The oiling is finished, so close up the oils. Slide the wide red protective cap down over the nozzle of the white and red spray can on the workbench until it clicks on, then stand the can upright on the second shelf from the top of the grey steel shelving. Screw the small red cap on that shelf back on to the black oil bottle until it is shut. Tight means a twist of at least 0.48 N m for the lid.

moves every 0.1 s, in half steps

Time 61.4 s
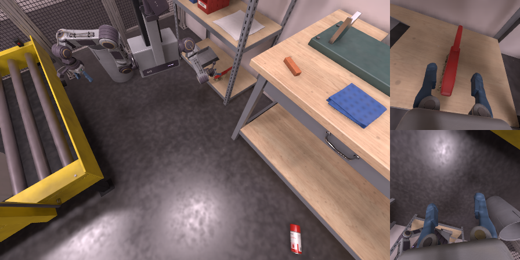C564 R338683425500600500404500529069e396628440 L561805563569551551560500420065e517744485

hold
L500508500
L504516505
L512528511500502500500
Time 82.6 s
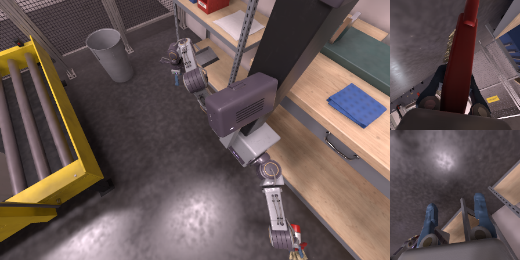C564 R477683422500600500512500599069e501628367 L640782190543547423574433501029e587701223

L530496492476478527500
L540496499476478527500
L545496503477480528500
L555498510477480528500
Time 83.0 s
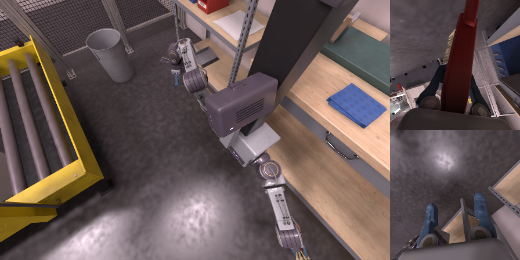C564 R477683422500600500512500599069e501628367 L647782190545543422583447519029e595700224

L558498515477480528500
L565500522477480528500
L570500526479480526500
L578500529479480526500
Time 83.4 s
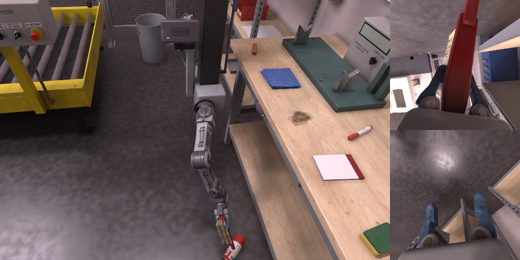C547 R485736669500600500554500584069e483681609 L549835385509540409594465494029e514754438

L587500493492478535500
L590500494492478535500
L592498494492480535500
L588498495492482531500
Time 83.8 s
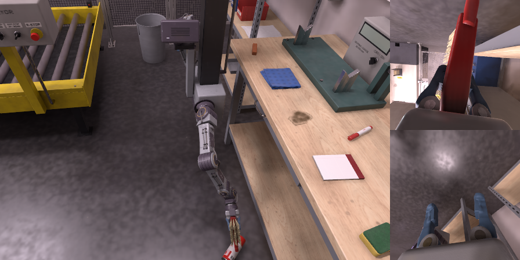C547 R485736669500600500554500584069e483681609 L564835383512537408599486507029e523758438

L582498498493484527500
L567500500496486522500
L551502499497488516500
L531502499498492510500
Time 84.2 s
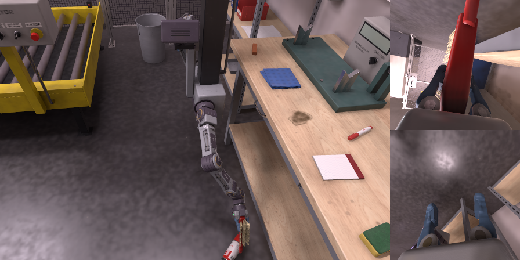C547 R485736669500600500554500584069e483681609 L574835383514536408599498514029e527763440

hold
hold
hold
hold
L503506496502500500500
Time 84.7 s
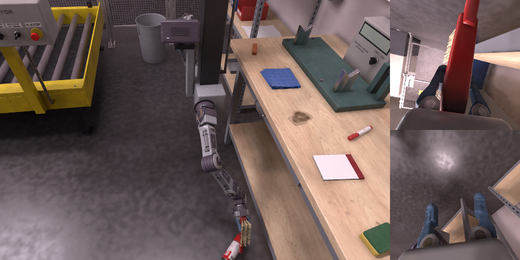C547 R485736669500600500554500584069e483681609 L575835383515536408599500516029e528764440

L503514494
L504528490504500501500
L504538489506500501500
L504546487506500501500
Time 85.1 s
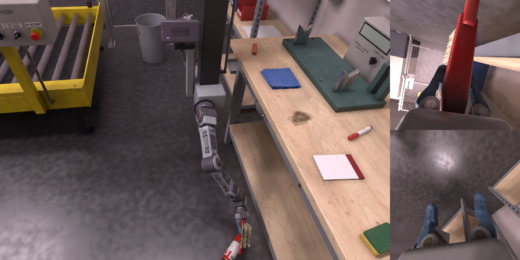C547 R485736669500600500554500584069e483681609 L576840381514539409599500515029e529768442

L506546487506500501500
L506548487506498501500
L506548487508498501500
L502544486
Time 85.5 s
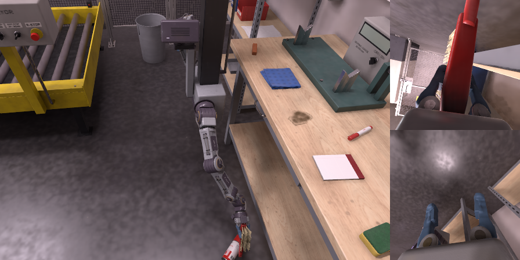C547 R485736669500600500554500584069e483681609 L577848379514542410599500516029e532776447

L502538490506500501500
L501530492
L501522494504500501500
L501514496
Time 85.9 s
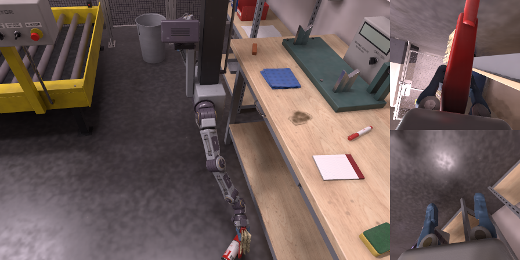C547 R485736669500600500554500584069e483681609 L577853378514544411599500516029e536782452

hold
hold
hold
hold
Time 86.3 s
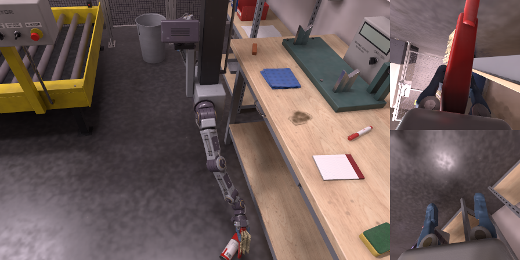C547 R485736669500600500554500584069e483681609 L577854377514544411599500516029e537783453

hold
hold
hold
hold
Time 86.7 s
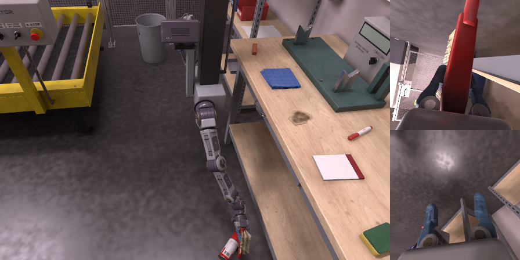C547 R485736669500600500554500584069e483681609 L577854378514544411599500516029e537783453

hold
hold
hold
L493498503502502500500
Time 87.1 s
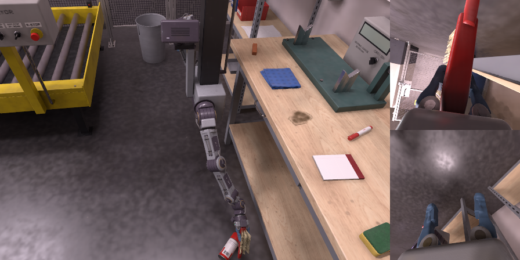C547 R485736669500600500554500584069e483681609 L577854378514544411599500516029e537783453

L484498507504504501500
L471498513506506501500
L462496518506506499500
L458496521508508501500
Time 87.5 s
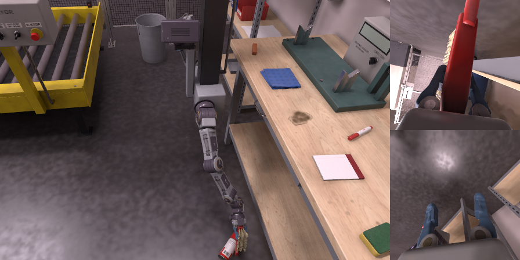C547 R485736669500600500554500584069e483681609 L572853380511547413599499513029e532780449

L455496523508508501500
L455496525508508501500
L455494525508508501500
L455494523508508501500
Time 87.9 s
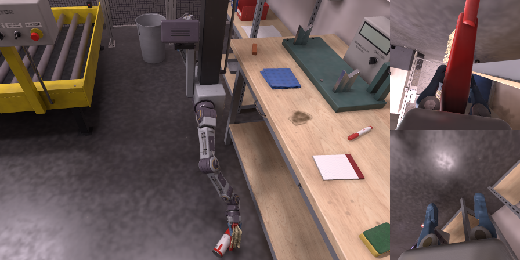C547 R485736669500600500554500584069e483681609 L565853384507552415600500508029e526774445

L457496523508510501500
L457496523508510501500
L457498525508510499500
L457500525506510499500
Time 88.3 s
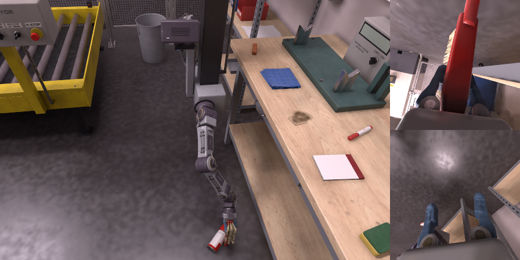C547 R485736669500600500554500584069e483681609 L558852388503556417600500503029e521769442

L457500525506508501500
L455500525504508501500
L455500525504508501500
L455500525504510501500
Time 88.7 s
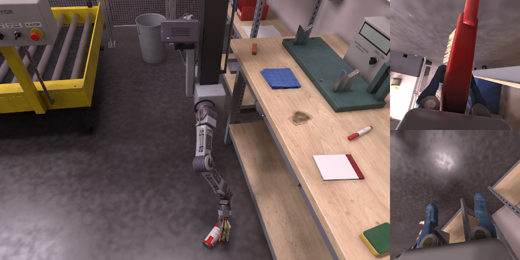C547 R485736669500600500554500584069e483681609 L550852393499558418600500499029e518766441

L455498527504510501500
L455498527504510501500
L455498527504510501500
L457500527504510499500
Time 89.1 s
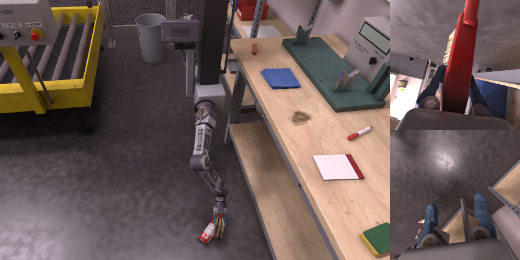C547 R485736669500600500554500584069e483681609 L543852397494560420600500493029e514764441

L458502529502508498500
L456502529502508500500
L456500529504508501500
L457500527504510501500
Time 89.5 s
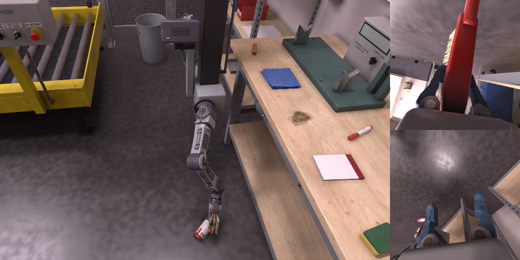C547 R485736669500600500554500584069e483681609 L536852402491561422599500488029e510762441

L459500527504510499500
L459502527504508501500
L461500528502508500500
L458500529504508501500
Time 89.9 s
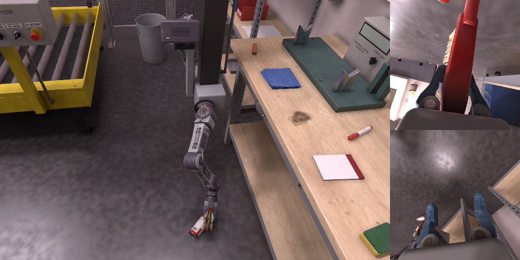C547 R485736669500600500554500584069e483681609 L529853407487563423599500483029e506761441

L458500529504508499500
L459500525504508499500
L464500522502508500500
L471500517502506500500
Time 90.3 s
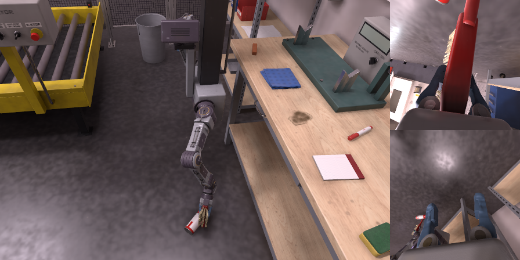C547 R485736669500600500554500584069e483681609 L522853411484564425598500479029e502760442

L481500515502504500500
L488498508
hold
hold
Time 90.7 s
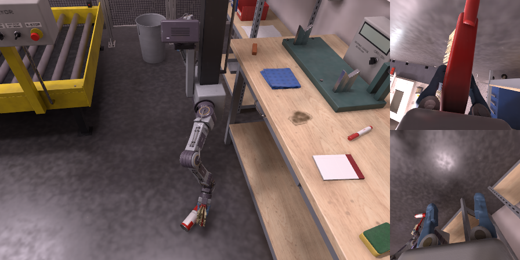C547 R485736669500600500554500584069e483681609 L520853413483565426598500478029e501759442

L500500500
hold
hold
hold
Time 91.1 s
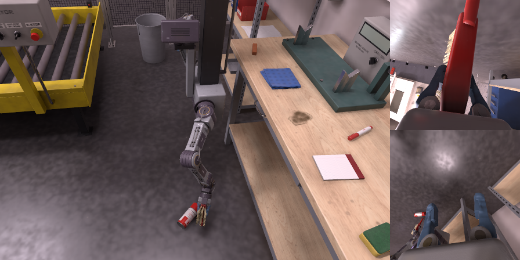C547 R485736669500600500554500584069e483681609 L520853413483565426598500478029e501759442

hold
hold
hold
hold
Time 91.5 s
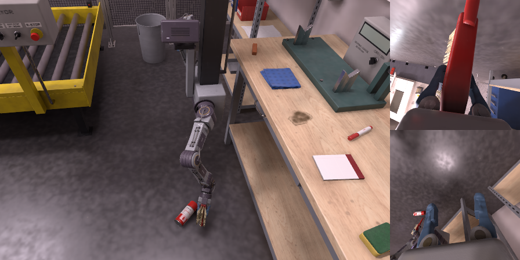C547 R485736669500600500554500584069e483681609 L520853413483565426598500478029e501759442

hold
hold
hold
hold
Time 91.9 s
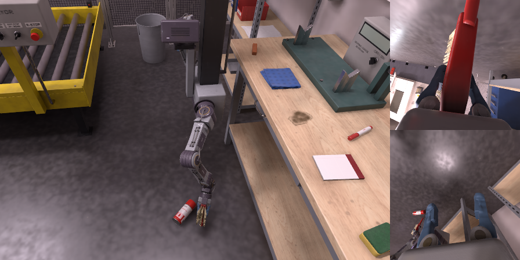C547 R485736669500600500554500584069e483681609 L520853413483565426598500478029e501759442

hold
hold
hold
hold
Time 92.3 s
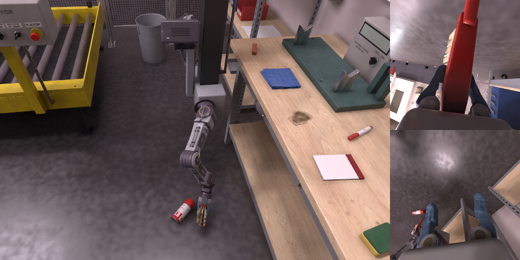C547 R485736669500600500554500584069e483681609 L520853413483565426598500478029e501759442

hold
hold
hold
hold
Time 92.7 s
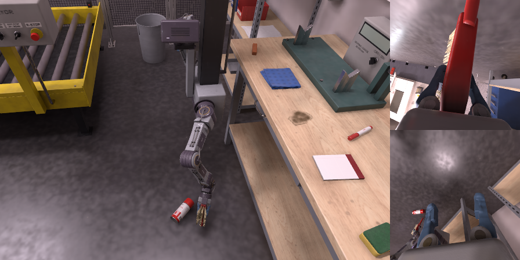C547 R485736669500600500554500584069e483681609 L520853413483565426598500478029e501759442

hold
hold
L493498505500502500500
L484498509500504500500
L469498515500506500500
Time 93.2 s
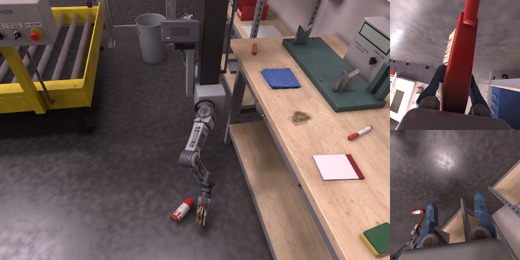C547 R485736669500600500554500584069e483681609 L519853413482565426597500477029e500759443

L458498519500506500500
L451500522502508500500
L453500524502508500500
L453500524502508500500
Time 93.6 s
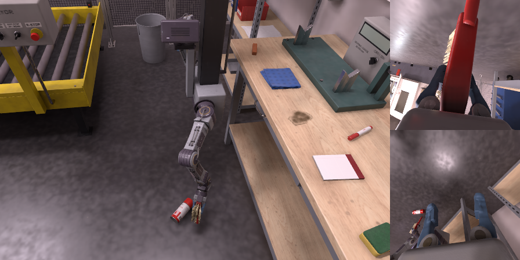C547 R485736669500600500554500584069e483681609 L512853417479565427596500473029e498758443

L453500524500508500500
L453500524500508500500
L453500526500508500500
L453498526502508500500
